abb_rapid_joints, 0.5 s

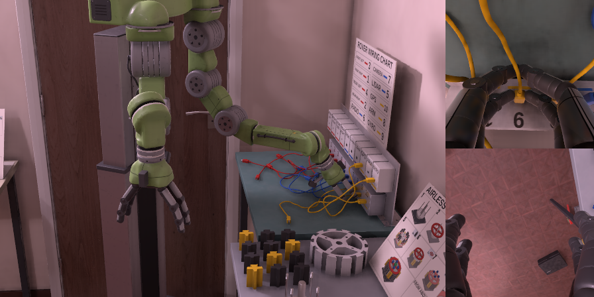R joints 63 6 88 23 111 158 44, 297 -618 297, 0 0 -100, 100 7 0, 126, tips 18 -74 147, 18 74 147, -18 74 147, -18 -74 147. L joints -8 -1 31 61 -1 -73 -31, 630 202 40, 53 25 -81, -44 90 -1, 0, tips 19 4 147, 18 -6 148, -18 -13 146, -18 14 146. Torso joints 821. Base. Camera 847 -1629 918, -33 87 -37, 93 36 1
T_ROB_R: MoveAbsJ [62.9,5.5,87.8,23.2,110.9,158.5,43.9], vmax, fine, tool0;
T_ROB_R: g_MoveTo 126.1;
T_ROB_R: Set_thumb [18.4,-73.8,146.7];
T_ROB_R: Set_index [18.4,73.7,146.7];
T_ROB_R: Set_middle [-18.4,73.7,146.7];
T_ROB_R: Set_ring [-18.4,-73.7,146.7];
T_ROB_L: MoveAbsJ [-8.0,-0.8,30.9,61.4,-1.3,-72.7,-30.6], vmax, fine, tool0;
T_ROB_L: g_MoveTo 0.0;
T_ROB_L: Set_thumb [18.7,4.2,146.9];
T_ROB_L: Set_index [18.4,-5.8,147.9];
T_ROB_L: Set_middle [-18.4,-12.7,146.0];
T_ROB_L: Set_ring [-18.4,13.7,146.1];
Set_torso [821.2];
Set_base [0.0,0.0,0.0];

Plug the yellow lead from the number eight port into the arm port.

T_ROB_R: MoveAbsJ [62.7,5.5,87.7,23.2,110.8,158.5,44.1], vmax, fine, tool0;
T_ROB_L: MoveAbsJ [-7.5,0.6,30.3,60.2,-1.4,-72.3,-31.2], vmax, fine, tool0;
T_ROB_L: g_MoveTo 0.2;
T_ROB_L: Set_thumb [18.7,-26.4,125.2];
T_ROB_L: Set_index [18.4,38.2,112.9];
T_ROB_L: Set_middle [-18.4,28.7,118.1];
T_ROB_L: Set_ring [-18.4,-28.1,118.2];
